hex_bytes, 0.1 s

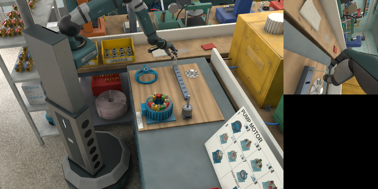R 195 1004 1457, 54 79 -28, 46 0 89, 11, tips 15 29 124, 15 65 125, 7 44 74. Base. Camera 1113, -2 68 73, 100 4 0

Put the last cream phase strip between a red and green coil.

82B7FE838800800800E33800800800800800800800800800800800800
